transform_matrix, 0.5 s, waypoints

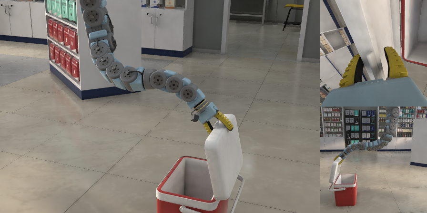R 771 -102 514, 70 -1 -71, -71 -1 -70, 57. Base. Camera 1057 -1634 1166, -33 88 -33, 93 35 2
matrix: -0.003 -0.711 0.703 0.771 -1.000 -0.006 -0.011 -0.102 0.012 -0.703 -0.711 0.514; gripper: 0.057
base: 0.000 0.000 0.000

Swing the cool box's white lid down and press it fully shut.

matrix: 0.005 -0.637 0.771 0.666 -1.000 -0.001 0.005 -0.101 -0.002 -0.771 -0.637 0.484
